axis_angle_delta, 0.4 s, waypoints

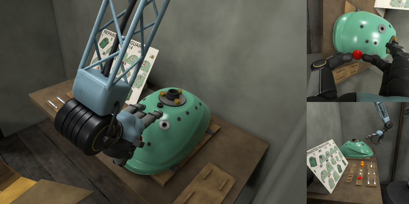R 481 -170 169, 67 20 -72, 71 14 69, 23, tips 0 -26 158, 30 94 176, 0 21 160, -30 96 176. Base. Camera 148 -490 626, 64 52 -57, 66 -74 7

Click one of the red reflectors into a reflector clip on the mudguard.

position: 0.6 -2.1 -1.1; rotation: 0.29 -0.96 0.03 5.0; gripper: 0.9; thumb: 0.0 0.5 -0.2; index: 0.0 0.0 0.0; middle: 0.0 -0.7 -0.3; ring: 0.0 0.1 0.0
base: 0.0 0.0 0.0
